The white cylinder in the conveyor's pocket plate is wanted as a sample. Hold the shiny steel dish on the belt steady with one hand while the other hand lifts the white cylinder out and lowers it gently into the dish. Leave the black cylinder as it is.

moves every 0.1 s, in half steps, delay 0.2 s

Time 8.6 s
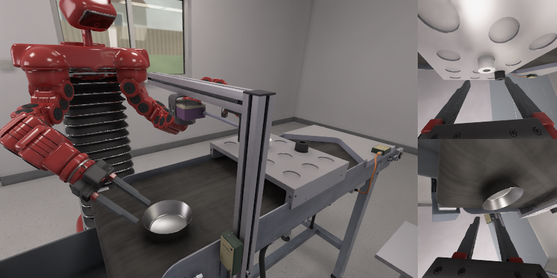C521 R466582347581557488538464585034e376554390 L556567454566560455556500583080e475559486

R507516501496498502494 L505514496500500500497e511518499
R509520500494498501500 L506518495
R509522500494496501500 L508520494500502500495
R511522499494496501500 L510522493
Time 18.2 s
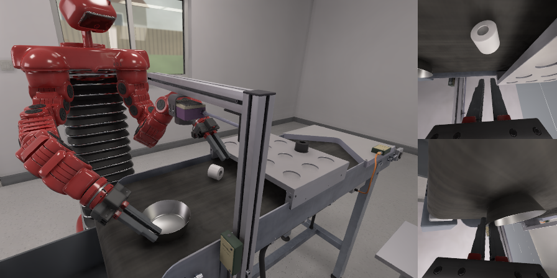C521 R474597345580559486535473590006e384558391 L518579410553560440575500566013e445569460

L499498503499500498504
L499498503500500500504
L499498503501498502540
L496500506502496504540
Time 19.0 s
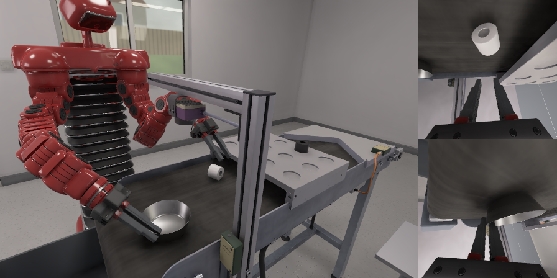C521 R474597345580559486535473590006e384558391 L517579411553562442574500567035e445569460

L489512518506490508500
L488514521509490509500e488492492
L486516522509490509500
L484516523509488509500e481486493
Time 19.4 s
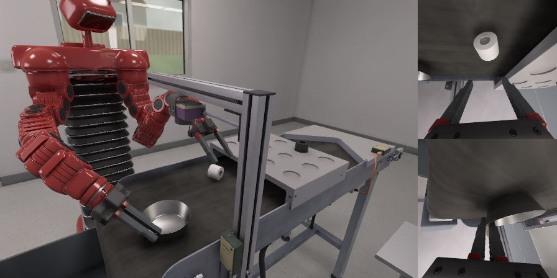C521 R474597345580559486535473590006e384558391 L516581413553565446570501571068e444568459

Re502502499 L484520523509488511500
L482522524511486510500e487494491
L482528524511486510500
L482524524509488511500
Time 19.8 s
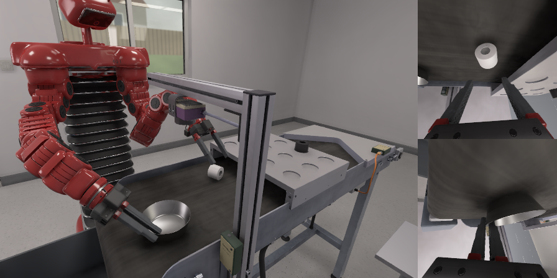C521 R474597345580558486535473590006e384557391 L513584417553571454565501576068e441567458

L485520520507490510500
L490524516505492506500
L495528509504494505500
L497530503
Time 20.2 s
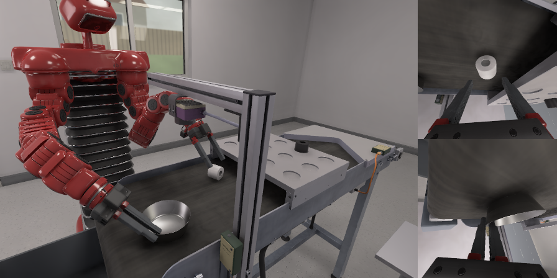C521 R474597345580558486535473590006e384559391 L511589421551577461559501580068e439567456

L499528503
L498526501501498502500
L498524501
L498522501
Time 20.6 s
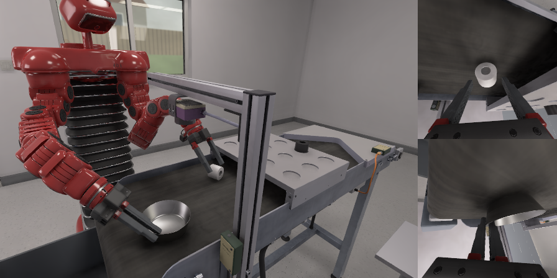C521 R474597345580559486535473590006e384559391 L510594421551578464558500582068e438570456

L500520500
L500518500
L502516499
L502514499
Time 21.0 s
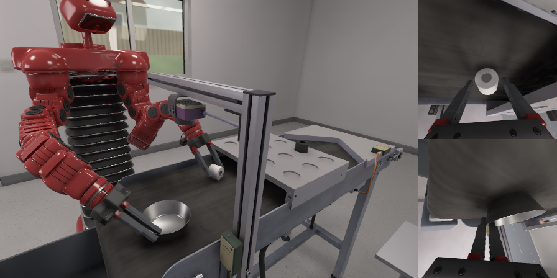C521 R474597345580559486535473590006e384559391 L510599421551579464557500582068e437573457

L500510500
hold
hold
hold
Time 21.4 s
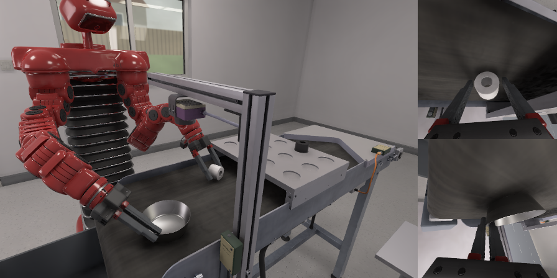C521 R474597345580559486535473590006e384559391 L511601421551578464557500582068e437575457

hold
L501498502
L501498502500500500460
L499498503500500500460
L498498501500500500460
L498498501500500500460
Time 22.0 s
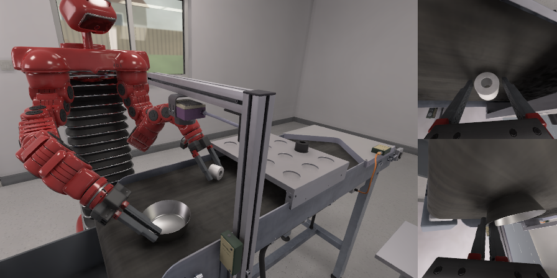C521 R474597345580559486535473590006e384559391 L511601421551578464557500582065e437575457

L498498501500500500490
L499498503500500500490
L499498503500500500490
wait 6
L501498502
hold
hold
hold
L501494502
L498490501
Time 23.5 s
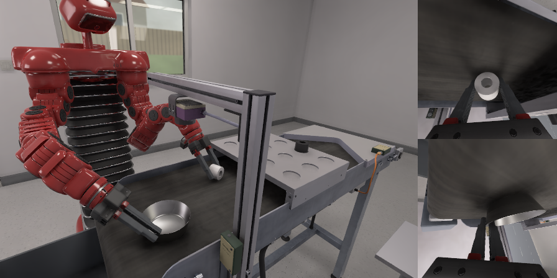C521 R474597345580559486535473590006e384559391 L511601421551579464557500582049e437575457

L498484501
L498480501
L499478503
L501476502
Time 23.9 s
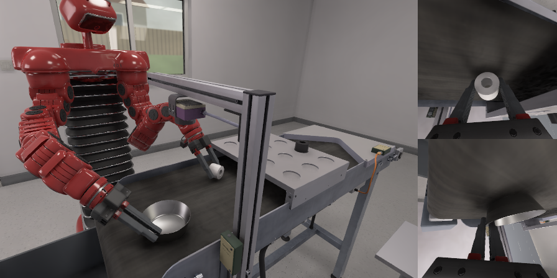C521 R474597345580559486535473590006e384558391 L511600421551579465557500582049e437574457

L501478502
L500482500
hold
L498494501
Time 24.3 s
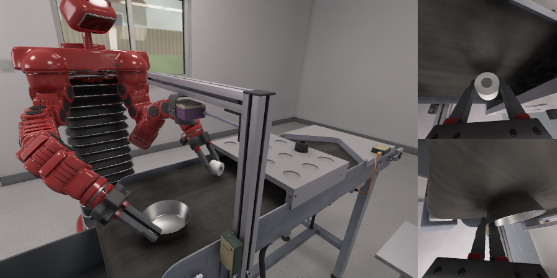C521 R474597345580559486535473590006e384559391 L511597421551579465557500582049e438572457

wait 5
L499498503498498501500
L498496501496496502500
L497496499491492504500
L497494497487486506500
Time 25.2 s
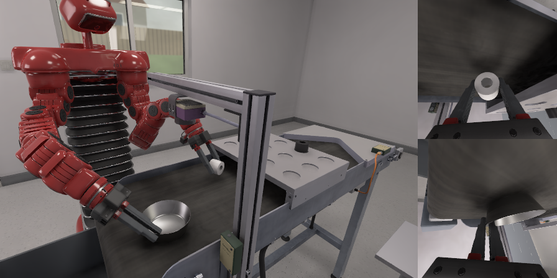C521 R474597345580559486535473590006e384559391 L511596421551579465557500582049e439571456

L494492496481480511500
L490490493477476513500
L488490492474474514500
L487490491473472517500
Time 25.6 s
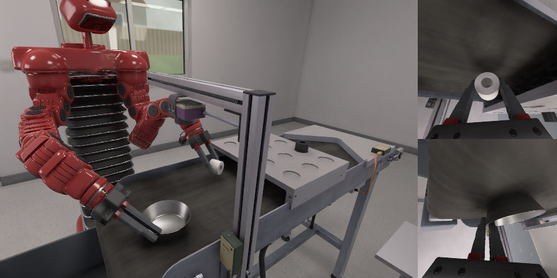C521 R474597345580559486535473590006e384559391 L510596420550578463551508586049e438571457

L486492489471470518500
L485492487472470520500
L482492484470470520500
L480490480470472520500e492506497
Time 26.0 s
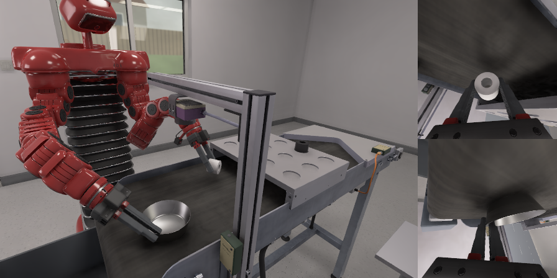C521 R474597345580559486535473590006e384559391 L508594419549577459535526590049e436571457

L477490479470472520500
L474492477472472520500
L471492474472472521500
L468494473473472523500
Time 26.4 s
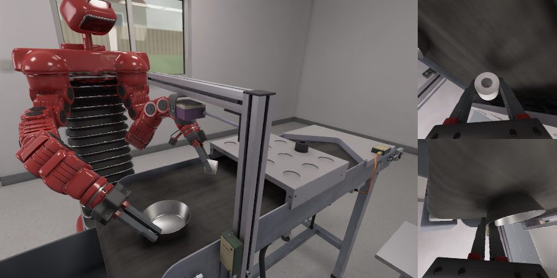C521 R474597345580559486535473590006e384559391 L505594416547575454515545588049e435571457

L469494475473472523500
L469494475471472524500
L469494475471474524500
L469494475472474526500
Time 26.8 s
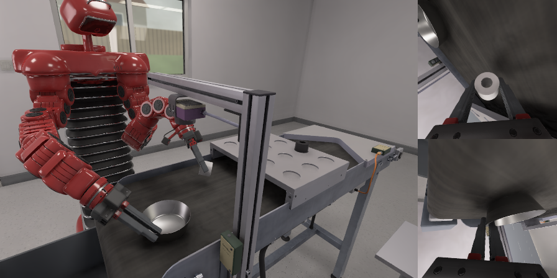C521 R474597345580559486535473590006e384559391 L500593411546574450493559581049e431571456

L469492475474474525500
L470494477474474525500
L467494476475474527500
L466494474473474528500
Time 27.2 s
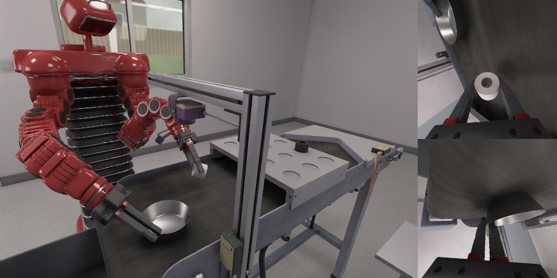C521 R474597345580559486535473590006e384559391 L495592406543572445472568568049e427570456

L465494472473474528500
L466494474474474529500
L466496474476474529500
L466496474477474530500
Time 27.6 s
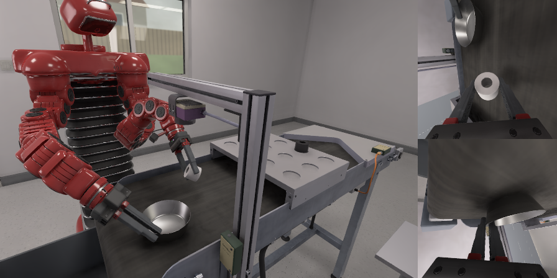C521 R474597345580559486535473590006e384559391 L489591402540570441451571551049e423570456

L464496475477474530500
L464494475477476530500
L466494474477476530500
L466494474477476532500
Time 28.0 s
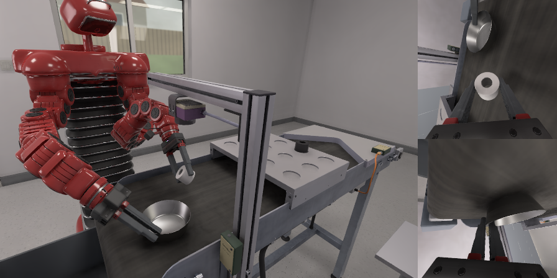C521 R474597345580559486535473590006e384559391 L485591398538569438434567534049e419570456

L466492474477476532500
L465492476478476534500
L465492476478476534500
L468492477478476534500
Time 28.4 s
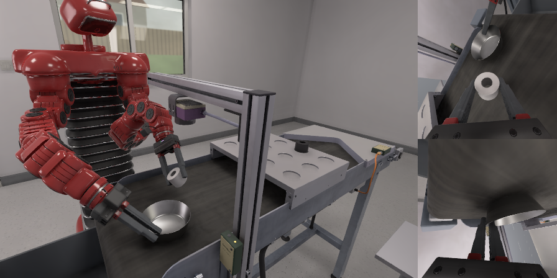C521 R474597345580559486535473590006e384559391 L478590392533567434417554513049e417570455

L470492477478476534500
L471492476479478536500
L473492475479478536500
L478492475482478537500
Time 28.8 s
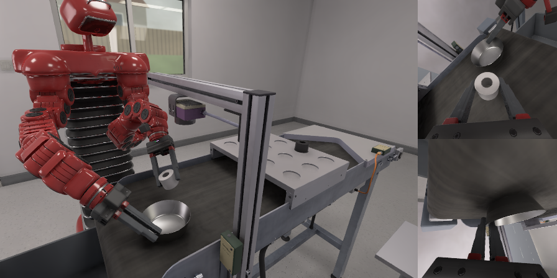C521 R474597345580558486535473590006e384559391 L472589388530565430407537495049e414571455

L482492471483480534500
L487492466485482531500
L491492460487486524500
L494492459490490518500
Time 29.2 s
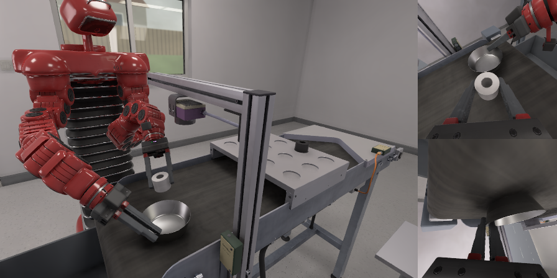C521 R474597345580558486535473590006e384559391 L468589383525564427403515479049e415571455

L499494459494494511500
L504494461
L510496465e547520478
L516494468
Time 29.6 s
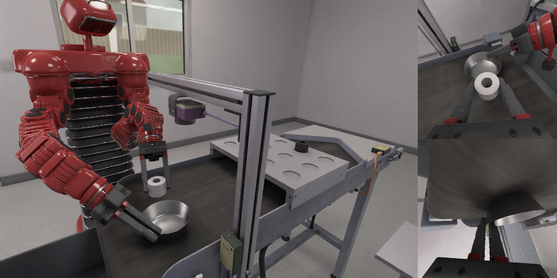C521 R474597345580559486535473590006e384559391 L467588376523562425404501471049e419572453

L520494471
L520496471
L520496471
L520494471
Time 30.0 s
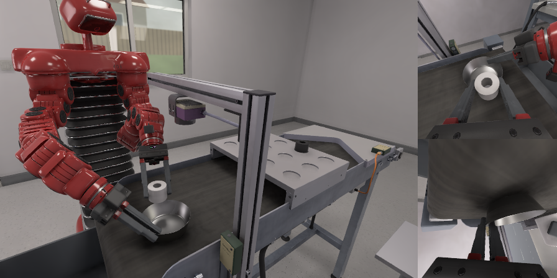C521 R474597345580559486535473590006e384559391 L470588370523562425404500471049e426574450

L522492472
L522494472
L523494474
L521496475
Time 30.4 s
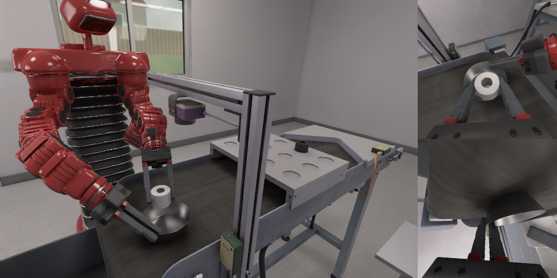C521 R474597345580559486535473590006e384559391 L473588364523563425404500471049e434572449

L519494478
L515498484
L510498489
L508496494
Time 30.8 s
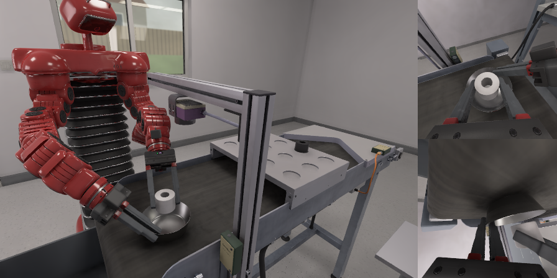C521 R474597345580559486535473590006e384559391 L477587359523563425404500471049e441570448

hold
hold
hold
hold
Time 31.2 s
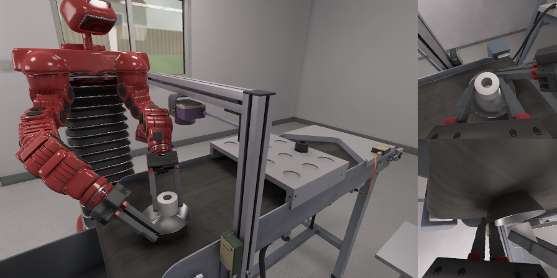C521 R474597345580559486535473590006e384559391 L478588357523562425404500471049e444569448

L498498501
L498500501
L498504501
L498506501
L498508501
L498508501
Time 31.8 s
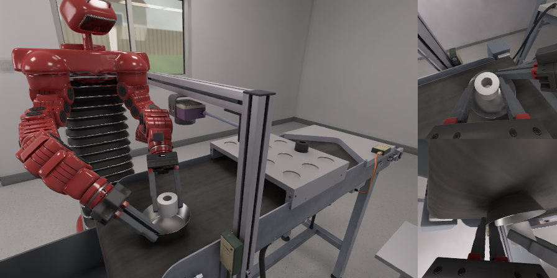C521 R474597345580559486535473590006e384559391 L478588357523562425404500471049e444569448

L498510501
L498510501
L498512501
L498512501
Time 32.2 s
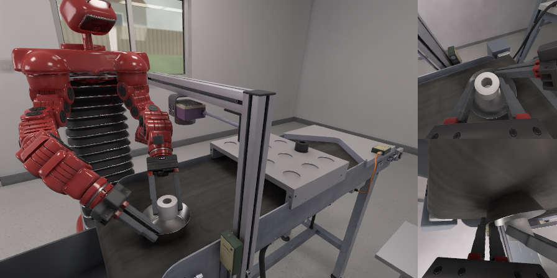C521 R474597345580559486535473590006e384559391 L478590357523562425404500471049e443571448

L498510501
L499510503
L499510503
L499512503
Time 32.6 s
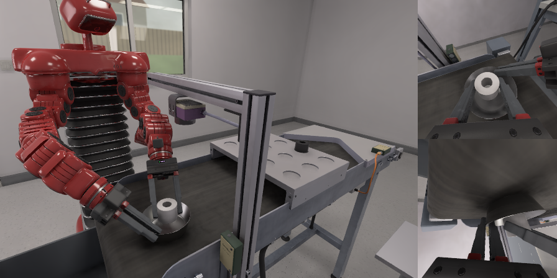C521 R474597345580559486535473590006e384559391 L478592357523562425404500471049e443572448

L498512501
L496512502
L496510502
L496508502
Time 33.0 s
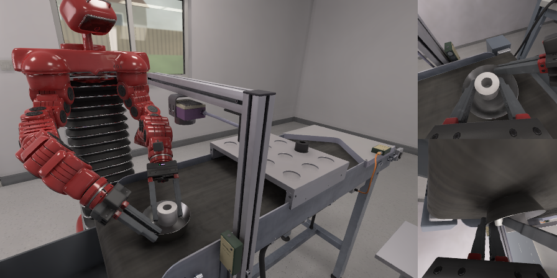C521 R474597345580559486535473590006e384559391 L478594357523562425404500471049e442574448

L498506501
L498506501
L498506501
L498504501
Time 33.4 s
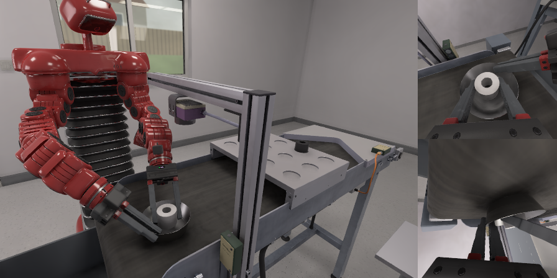C521 R474597345580559486535473590006e384559391 L477597357523562425404500471049e442575448

L498502501
L500502500
L498502501
L498502501
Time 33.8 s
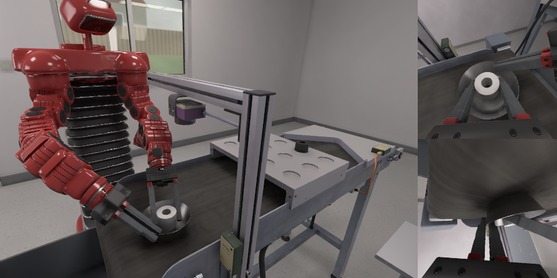C521 R474597345580559486535473590006e384559391 L477598356523562425404500471049e441576448

hold
L501500502
L500502500
L498502501
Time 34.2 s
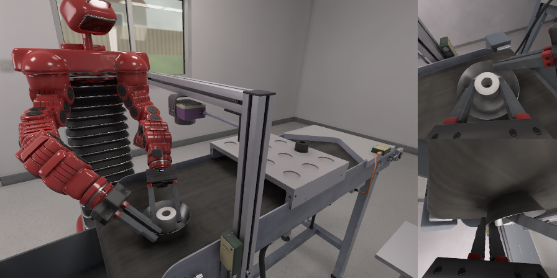C521 R474597345580559486535473590006e384559391 L477599356523562425404500471049e441577448

hold
L496502502
L499498503
hold
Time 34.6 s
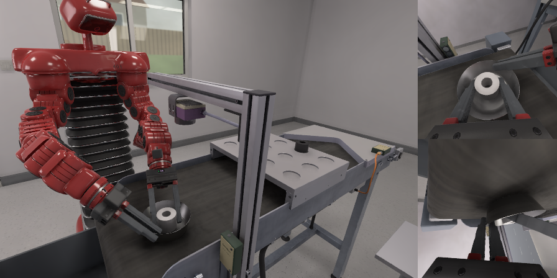C521 R474597345580559486535473590006e384559391 L477599356523562425404501471049e441577448

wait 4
L498498501500500500514
L498498501500500500508
hold
hold
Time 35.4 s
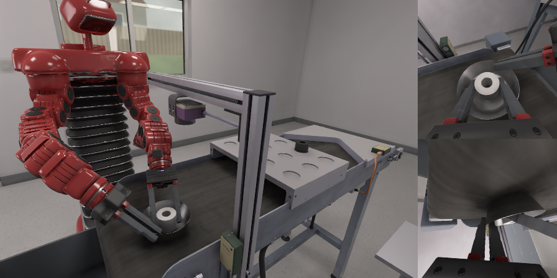C521 R474597345580559486535473590006e384559391 L477599356523562425404500471056e441577448

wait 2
L498492505
L497486508
L495480513
L493476519
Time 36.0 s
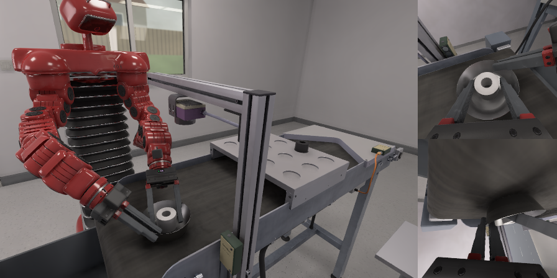C521 R474597345580559486535473590006e384559391 L477599356523562425404500471057e441577448

L493474523
L493470527
L489470529
L485466531
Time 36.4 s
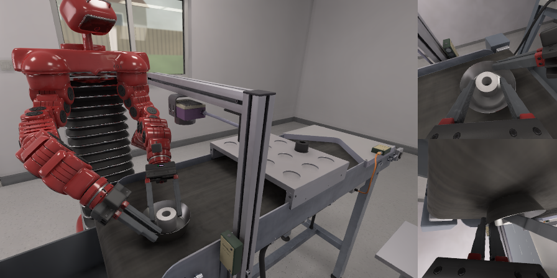C521 R474597345580559486535473590006e384559391 L476596359523562425404500471057e439576449

L482468532
L479470536
L474472538e456486505
L469476543
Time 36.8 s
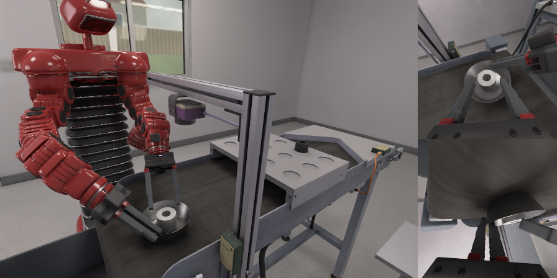C521 R474597345580559486535473590006e384559391 L474590364522562425404500472057e434575450

L469478543
L467488544
L470492540
L468492536
